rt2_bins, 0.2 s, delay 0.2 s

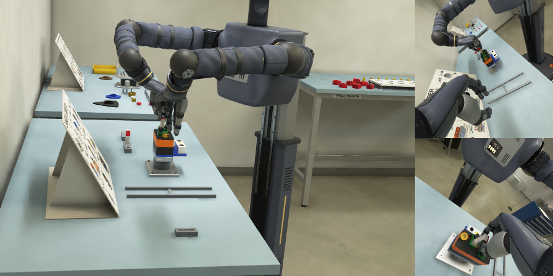R 414 -20 1034, -6 4 -100, -89 45 7, 3, tips 15 35 124, 16 60 125, 7 45 62, -10 43 56, -22 42 51. L 582 291 1088, 0 0 -100, 34 94 0, 26, tips 14 -26 124, 24 -67 125, 6 -67 125, -10 -40 66, -22 -39 60. Base. Camera 1465 1550 1490, -60 -76 -27, -79 60 8

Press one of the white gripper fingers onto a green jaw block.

0 128 128 126 128 128 129 255 128 128 128 128 128 128 128 128 128 128 128 128 128 128 128 128 128 128 128 128 128 185 128 128 128 128 128 128 128 128 128 128 128 128 128 128 128 128 128 128
